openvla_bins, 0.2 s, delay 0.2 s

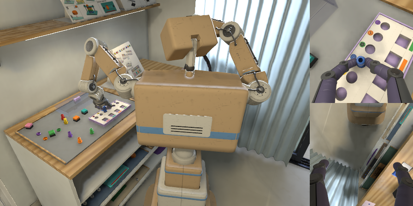R 253 -200 1275, 2 84 53, -99 -6 13, 126, tips 0 -74 146, 0 74 147. L -325 34 1387, -2 37 93, 100 -3 4, 11, tips 0 13 145, 0 -14 146. Base. Camera 1600, -2 -84 -54

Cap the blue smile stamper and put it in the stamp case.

128 128 128 128 128 128 255 128 128 128 128 128 128 128 131 130 128 128 128 0 128 128 128 128 128 128 128 128 128
